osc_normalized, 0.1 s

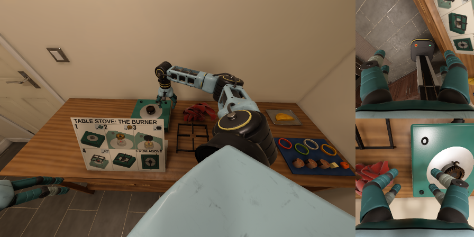R 484 -447 162, -1 1 -100, 82 57 0, 62, tips 19 -40 131, 19 39 131, -19 39 131, -19 -39 131. L 386 142 318, 0 0 -100, 0 -100 0, 112, tips 19 66 131, 19 -66 131, -19 -66 131, -19 66 131. Base. Head -52 50. Camera 101 -62 671, 39 -51 -77, -79 -62 0

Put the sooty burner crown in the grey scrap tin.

[0.103, 0.048, 0.001, 0.000, 0.000, 0.000, -0.13, 0.000, 0.000, 0.000, 0.000, 0.000, 0.000, 0.000, 0.000, 0.000, 0.000, 0.000, 0.000, 0.000, 0.000, 0.000, 0.000, 0.000, 0.000, -1.00, 0.000, 0.000, 0.000, 0.000, 0.000, 0.000, 0.000, 0.000, 0.000, 0.000, 0.000, 0.000, 0.000, 0.000, 0.000, 0.000, 0.000]
